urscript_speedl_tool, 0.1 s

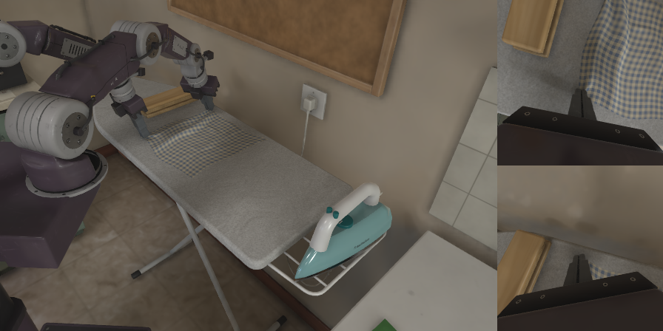R -123 658 1170, 17 88 44, 95 -3 -32, 2. L -311 659 998, 20 97 15, 69 -3 -72, 1. Camera 1554, 1 62 79, 100 -2 0

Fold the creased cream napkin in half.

speedl(in_tool([0.000, 0.006, 0.000, 0.00, 0.00, 0.00]), a=5) # right
rq_move(255) # right
speedl(in_tool([0.000, 0.000, 0.000, 0.00, 0.00, 0.00]), a=5) # left
rq_move(255) # left
